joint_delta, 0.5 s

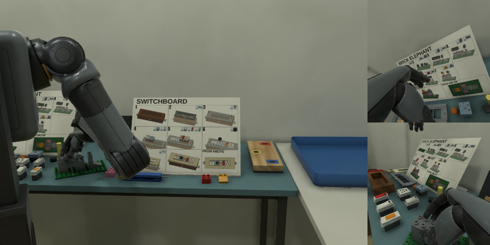R joints -22 27 -4 126 51 -53 10, 444 -206 832, 4 56 -83, 99 10 11, 24, tips 17 28 123, 25 67 124, 6 69 125, -14 43 56. L joints 95 37 -79 82 -114 72 -109, 603 -59 1044, 0 0 -100, -100 0 0, 96, tips 17 13 122, 29 -106 123, 6 -107 125, -18 -107 121. Torso joints 672. Base. Camera -830 -177 1286, 89 -36 -27, -38 -92 -3

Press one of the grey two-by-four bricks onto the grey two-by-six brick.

R500499497493500506494485t504527490i499486496m500485494r500500500 B500500500
